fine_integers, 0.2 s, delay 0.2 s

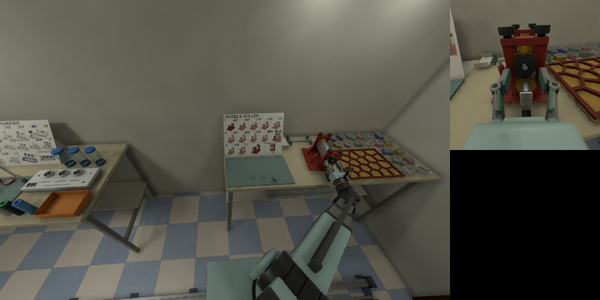R 599 -525 95, 98 -20 0, -20 -98 0, 53. Base. Camera 37 165 791, 72 -5 -69, -6 -100 0
59944,-52463,9485,21174,-2079,21184,5347,0,0,0

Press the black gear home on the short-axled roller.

60306,-52536,11151,21160,-2095,21190,5348,0,-4,0
